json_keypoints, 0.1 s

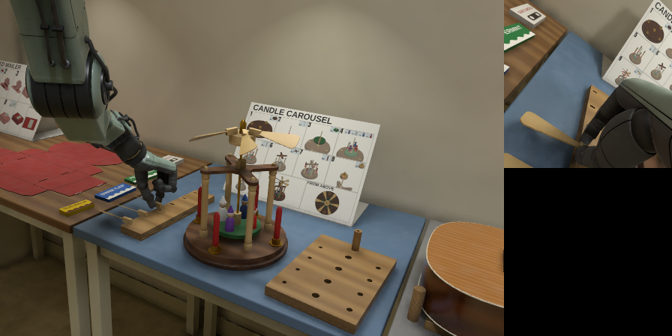R 617 292 45, 6 -2 -100, 98 -17 7, 0, tips 19 45 148, 22 66 150, 8 53 85, -13 48 75. Base. Camera -186 -415 527, 83 44 -34, 49 -87 7
{"arm": {"points": [609.7, 293.8, 164.9, 607.6, 293.6, 44.5, 627.3, 290.1, 45.8], "thumb": [19.4, 44.5, 148.4], "index": [21.9, 65.9, 150.0], "middle": [7.7, 52.5, 84.7], "ring": [-13.3, 48.5, 75.5]}, "base": [0.0, 0.0, 0.000]}

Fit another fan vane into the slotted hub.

{"arm": {"points": [610.5, 291.8, 183.8, 608.5, 291.6, 63.4, 628.3, 288.2, 64.7], "thumb": [20.5, 58.4, 144.2], "index": [23.9, 50.9, 144.0], "middle": [7.7, 52.5, 80.8], "ring": [-13.3, 48.5, 72.5]}}
